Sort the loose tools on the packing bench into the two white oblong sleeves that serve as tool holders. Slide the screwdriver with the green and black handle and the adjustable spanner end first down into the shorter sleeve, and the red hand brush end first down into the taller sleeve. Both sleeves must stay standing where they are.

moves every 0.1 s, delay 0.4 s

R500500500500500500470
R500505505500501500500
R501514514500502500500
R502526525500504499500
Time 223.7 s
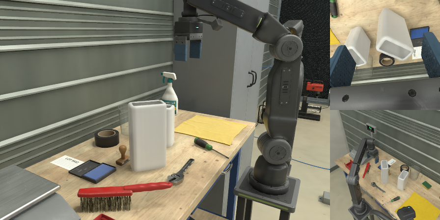C518 R514525464500600500448500414094

R503537536500506499500
R504545542500507499500
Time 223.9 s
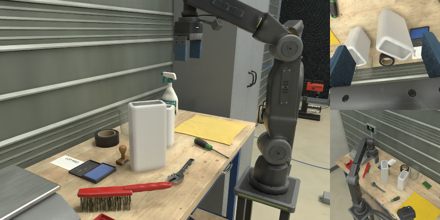C518 R514525464500600500448500414094

R505547545501507500500
R507548545501507500500
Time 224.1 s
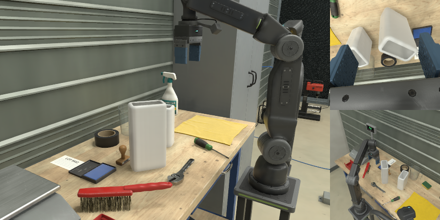C518 R514529468500600500447500415082

R508549545501507500500
R510550544501507500500
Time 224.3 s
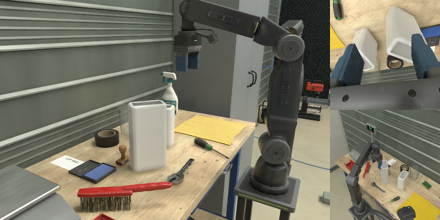C518 R515537476501600499443500418064

R511551544501507500500
R512551542501506501500
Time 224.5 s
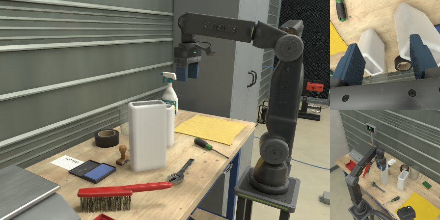C518 R516547485501600500439500421064

R513552541501506501500
R514552540501506501500
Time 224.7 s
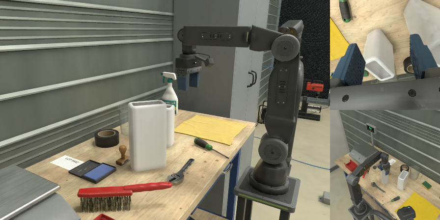C518 R518558494501600500435500424064

R515552540501506501500
R516552539502506501500
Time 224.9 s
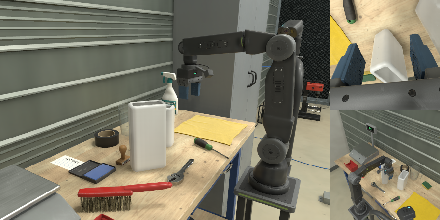C518 R520569504501600500431500428064

R517553538502506501500
R516550534502506501500
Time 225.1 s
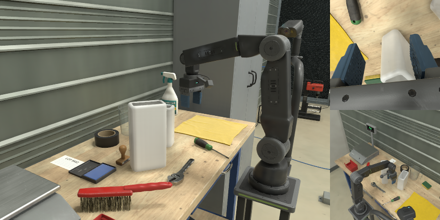C518 R523577510500600500429500430064

R513545528502505501500
R508536519502503501500
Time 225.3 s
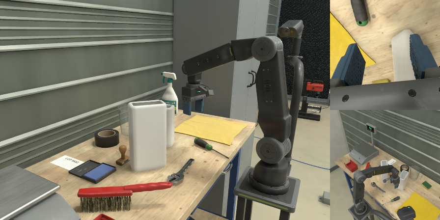C518 R527590520499600500425500434064

R504527510
R502516504
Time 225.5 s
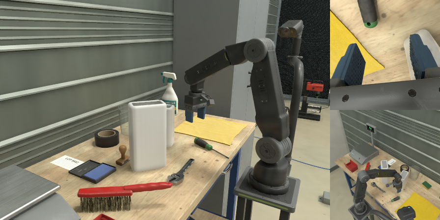C518 R530601528499600501422500437064

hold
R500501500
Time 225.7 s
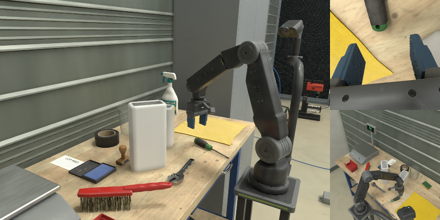C518 R533610533498600503420500440064

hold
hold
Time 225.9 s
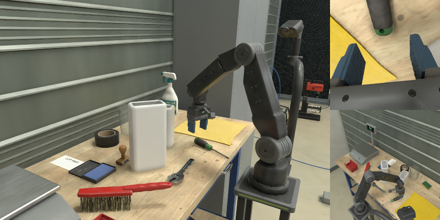C518 R534615534498600503420500440064

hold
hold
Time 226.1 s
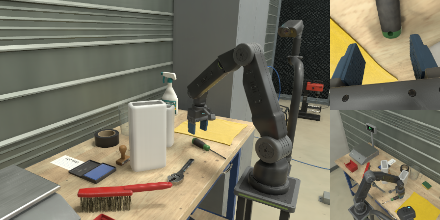C518 R534616535498600503420500440064

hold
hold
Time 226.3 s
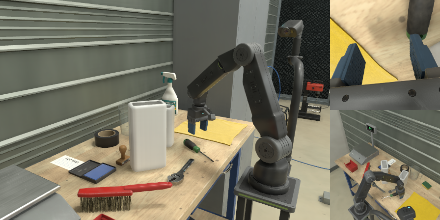C518 R534616535498600503420500440064

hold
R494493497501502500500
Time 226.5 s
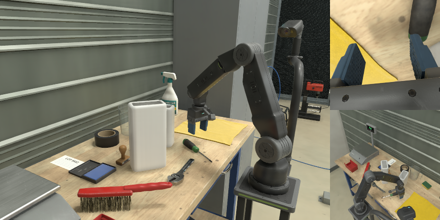C518 R534616535498600503420500440064

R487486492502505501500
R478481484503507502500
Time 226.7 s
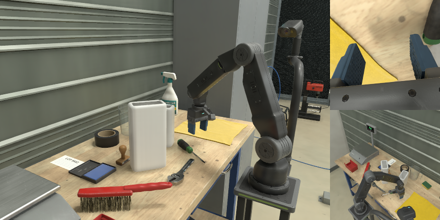C518 R534616535498600503420500440064

R472483479503509502500
R471498479503508502500
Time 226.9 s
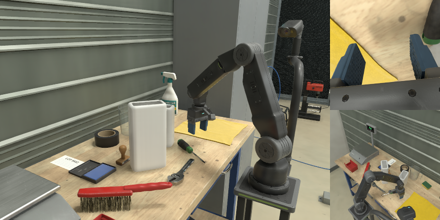C518 R533616534498600503420500440064

R474514482502506502500
R482519488500504501500
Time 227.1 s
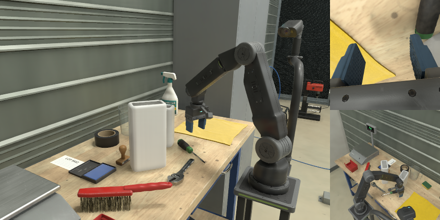C518 R531613533497600505418501443064

R489515493500503501500
R495508497
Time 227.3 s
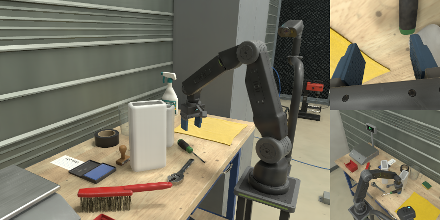C518 R524609528496600508414501450064

hold
hold
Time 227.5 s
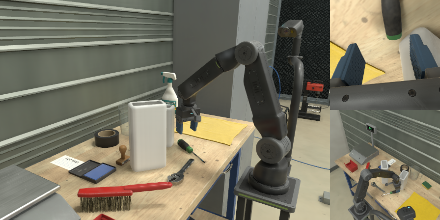C518 R520612525495599510412501452064

R500509500
R499520501
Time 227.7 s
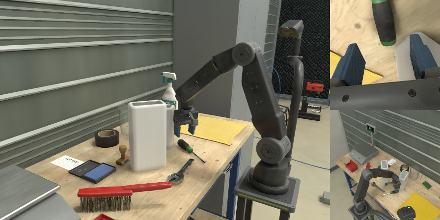C518 R517616523495599510411500455064

R499527501
R500528501500500500482
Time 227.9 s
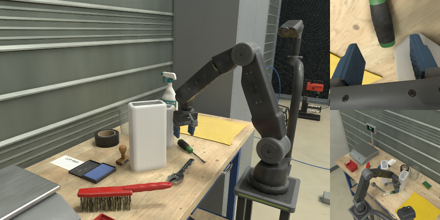C518 R517616523495599510411500455064

R500524501
R500519501
